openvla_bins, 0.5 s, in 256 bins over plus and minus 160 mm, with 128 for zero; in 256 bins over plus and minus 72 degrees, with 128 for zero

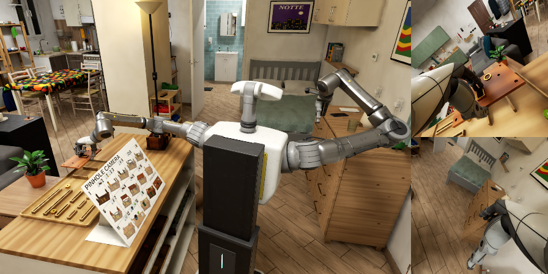R 603 -107 1371, 0 91 42, 44 -38 81, 104, tips 9 -10 133, 25 112 135, 7 113 135, -11 113 131. L -645 102 1381, -22 87 45, 96 28 -7, 49, tips 13 -16 134, 25 -81 136, 7 -81 135, -11 -45 62. Base. Camera 808, 0 -91 -42

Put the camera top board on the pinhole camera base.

128 128 128 128 128 128 255 128 128 128 128 128 128 128 128 128 128 128 128 129 114 122 128 128 128 84 127 128 128 128 128 128 128 128 128 128 127 128 128 128 128
